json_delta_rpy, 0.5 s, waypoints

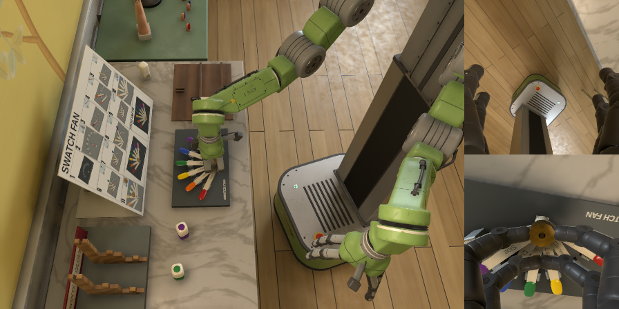R 551 -49 834, 0 0 -100, 11 99 0, 20, tips 18 -17 130, 18 19 131, -18 4 131, -18 -7 130. L 386 397 1014, 16 -2 -99, 61 -79 12, 126, tips 18 74 147, 18 -74 147, -18 -74 147, -18 74 147. Base. Camera 704 535 1898, -18 -48 -86, -95 32 2

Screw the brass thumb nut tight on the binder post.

{"right": {"position": {"x": -11.4, "y": -14.4, "z": -0.7}, "rotation": {"roll": 0.0, "pitch": -0.2, "yaw": -61.3}, "grip": 0.04, "thumb": {"thumb_x": 0.0, "thumb_y": 7.7, "thumb_z": -3.8}, "index": {"index_x": 0.0, "index_y": -11.2, "index_z": -5.1}, "middle": {"middle_x": 0.0, "middle_y": -9.8, "middle_z": -6.6}, "ring": {"ring_x": 0.0, "ring_y": 10.9, "ring_z": -6.2}}, "left": {"position": {"x": 0.2, "y": 0.2, "z": -0.2}}}
